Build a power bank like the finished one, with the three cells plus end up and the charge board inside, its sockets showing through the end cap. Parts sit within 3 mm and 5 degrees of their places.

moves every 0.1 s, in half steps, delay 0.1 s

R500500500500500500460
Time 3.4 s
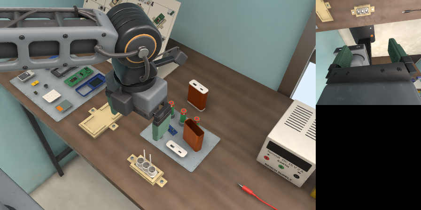C548 R490611336500600500580500440094e413550302

R505502508500500500460
R513504517500500500460
R527514536500502500500
R544522555
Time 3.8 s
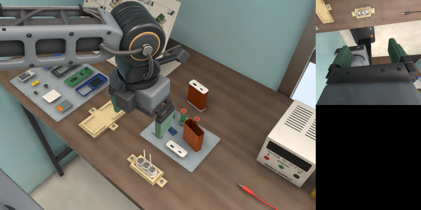C548 R493613339500600500579500439086e417550304

R556532572500502500460
R566536580500504500460
R567540581500504500461
R567544579501504498500
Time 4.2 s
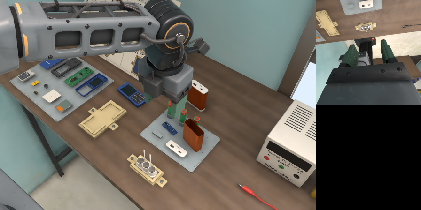C548 R504619354499600499578500438054e429554311

R564550575
R559556572501504498500
R555566567
R553576563
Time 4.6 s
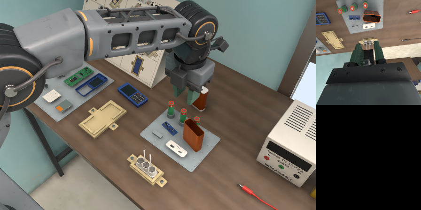C548 R519632371500600499576500435029e449569326

R544588551503502499500
R532600536
R521594523
R512580512
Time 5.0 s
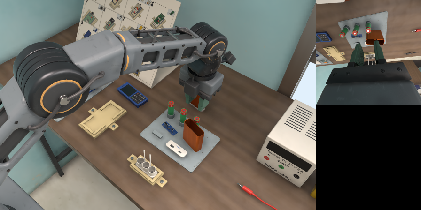C548 R526652380500600500576500435029e458583334

R507558504
R502536501
R502518501
R500506500
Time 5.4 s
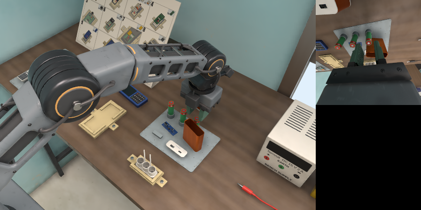C548 R527661380500600500576500435029e460587335

hold
hold
R500500500
R502510501500502500500
R502520501
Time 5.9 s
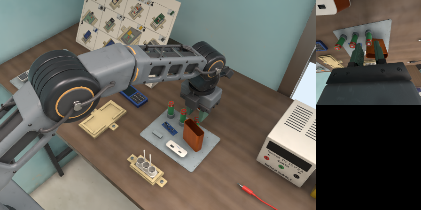C548 R527661380500600500576500435029e460587335

R503530499
R501534498
R503530499
R503518499
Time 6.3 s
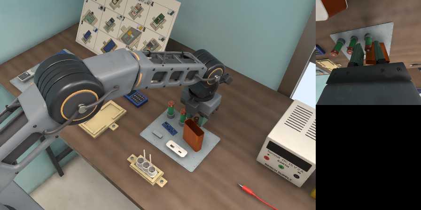C548 R527668380500600500575500434029e461589336

R500508500
R500502500
hold
R500500500498500499482
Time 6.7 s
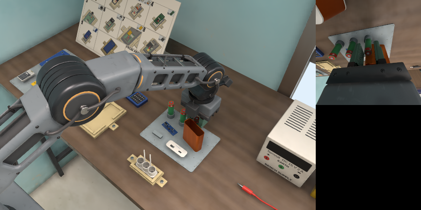C548 R528669380500600500575500434029e461590336

hold
R500500500500500500500
hold
hold
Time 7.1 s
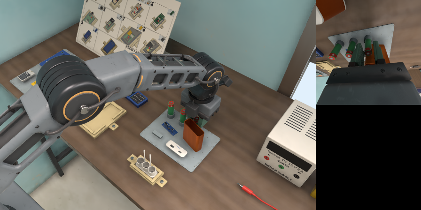C548 R528669380500600500575500434022e461590336

hold
R500498500
R500492500
R500482500500500500493
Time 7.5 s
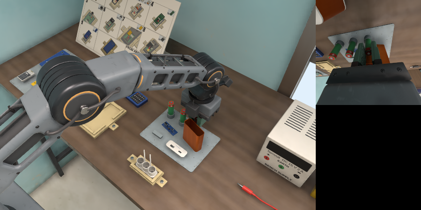C548 R528669380500600500575500434017e461590336

R500470500500500500504
R498464499
R497470501
R499482502
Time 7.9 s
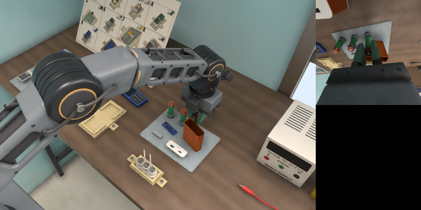C548 R527662380500600500575500434017e460587335

R502492501
hold
hold
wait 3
R500488500
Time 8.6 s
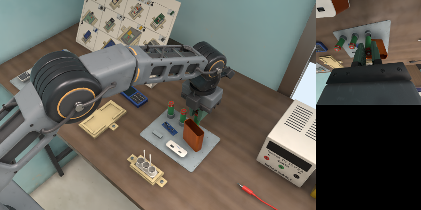C548 R528661380500600500575500434017e460587335

R501474498
R499452497500502500500
R497436493500508500500
R479430477500532500500
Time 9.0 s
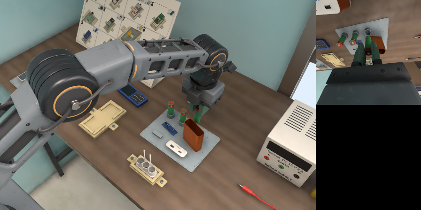C548 R527652380500600500574500432017e458584334

R457436459500556500500
R441450443499574502500
R438464433499582502500
R438478429499586502500
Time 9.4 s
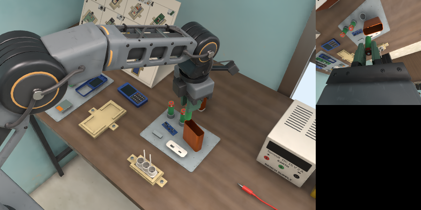C548 R517641369500600500532500405017e447568325

R436484428499586502500
R437492426499586502500
R440498426500586500500
R443506429500582500500
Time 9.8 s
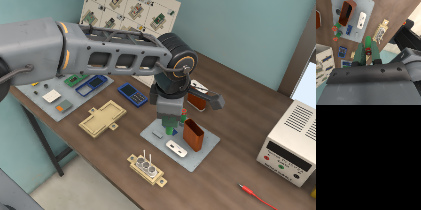C548 R505639355500600500477500403017e438559317

R445512440499572502500
R461522460499550502500
R480528478500526500500
R494526491500510500500
